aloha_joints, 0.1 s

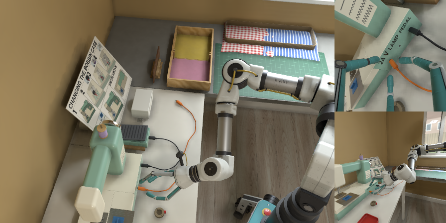R joints 94 -5 -121 109 17 -74 -67, 546 304 817, 72 41 -57, -49 -28 -82, 49, tips 0 -35 200, 25 15 199, -25 15 200. Torso joints 255. Base. Camera 198 714 1982, 33 -51 -79, -84 -55 1
[1.646, -0.088, -2.117, 1.899, 0.293, -1.283, -1.168, 0.28, 0.000, -0.035, 0.200, 0.025, 0.015, 0.199, -0.025, 0.015, 0.200, 0.255, 0.000, 0.000, 0.000]

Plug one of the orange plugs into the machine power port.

[1.649, -0.086, -2.115, 1.914, 0.296, -1.296, -1.166, 0.26, 0.000, -0.030, 0.200, 0.025, 0.015, 0.199, -0.026, 0.015, 0.199, 0.255, 0.000, 0.000, 0.000]
